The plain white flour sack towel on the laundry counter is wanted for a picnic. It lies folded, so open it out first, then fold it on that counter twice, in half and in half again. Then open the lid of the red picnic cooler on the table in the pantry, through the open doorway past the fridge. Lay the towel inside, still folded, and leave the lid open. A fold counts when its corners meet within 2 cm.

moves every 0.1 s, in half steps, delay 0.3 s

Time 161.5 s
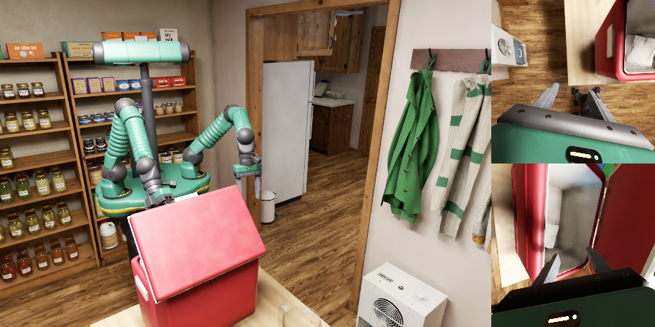C520 R434656495539572442568435466069e375565592 L504658564505599486406500465074e484581650

R440468522524526492500e490500530 L486492510
R440468522524528492500e488498524 L488492510
R440468522526528492500e488498520 L486494510
R438468522526526494500e488498516 L486494512
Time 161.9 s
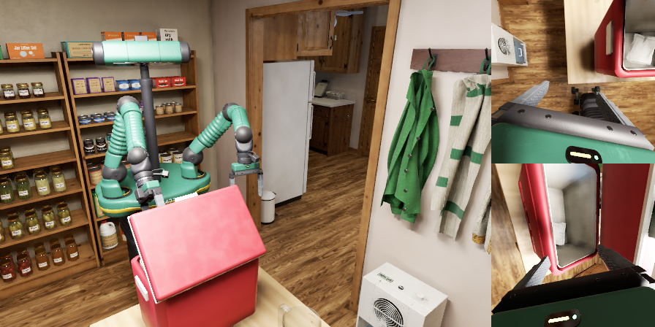C520 R423651500534578448556439444109e374564601 L502657566505599486406500465110e483580652

R450474518520520496500e488498510 L488494510
R474484510510510498500
hold
hold
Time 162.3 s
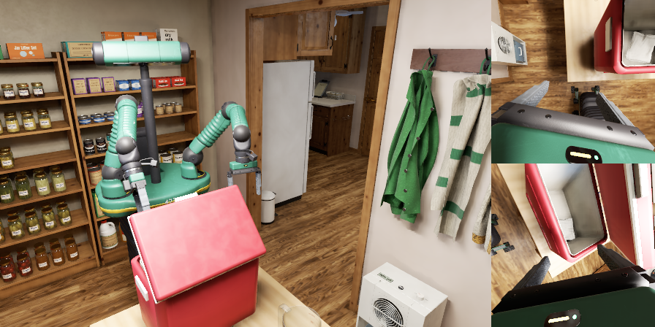C520 R411645504530585456539448424109e370563606 L500656568505599486406500465110e481578654

hold
hold
R494496502
hold
